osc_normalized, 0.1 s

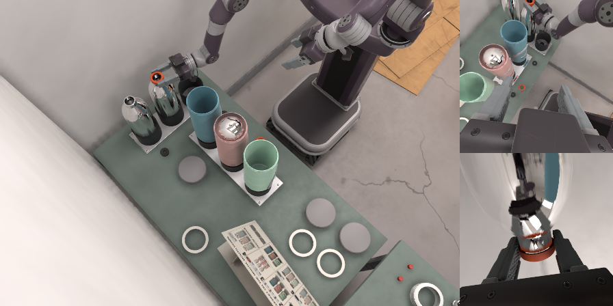R 691 -371 321, 96 -28 0, 28 96 0, 50. L 435 42 625, 24 -57 -79, -92 -39 0, 72. Base. Camera 1001 409 1574, -22 -27 -94, -71 70 -4

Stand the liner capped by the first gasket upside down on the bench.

[0.003, -0.001, 0.075, 0.000, 0.000, 0.000, 0.14, 0.001, 0.003, 0.000, 0.000, 0.000, 0.000, -0.53, 0.000, 0.000, 0.000]
